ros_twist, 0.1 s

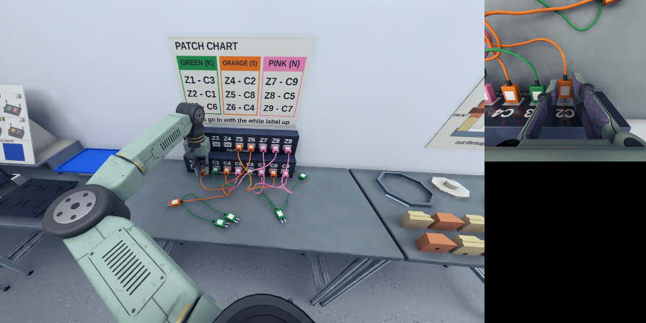R 676 339 906, 0 0 -100, -22 98 0, 24. Base. Camera 237 25 1360, 75 23 -62, 30 -95 0

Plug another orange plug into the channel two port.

twist: {linear: {x: 0.038, y: 0.011, z: -0.002}, angular: {x: 0.00, y: 0.00, z: 0.00}}
gripper: {position: 0.000}
cmd_vel: {linear: {x: 0.000, y: 0.000}, angular: {z: 0.00}}
